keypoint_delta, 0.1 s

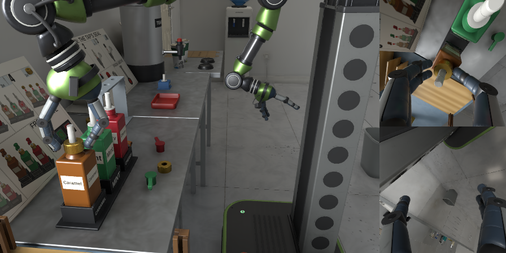R 372 483 1224, 66 75 7, -63 50 60, 126, tips 0 -75 146, 12 74 147, -12 74 147. L -226 264 533, -17 98 -5, 95 18 27, 39, tips 0 29 145, 12 -28 147, -12 -28 147. Base. Camera 1217, -1 41 91, 100 2 0

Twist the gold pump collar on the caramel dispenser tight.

R500500500i500500500m500500500 L493500510494498507538501455t500500500i500501500m500501500 B500500500
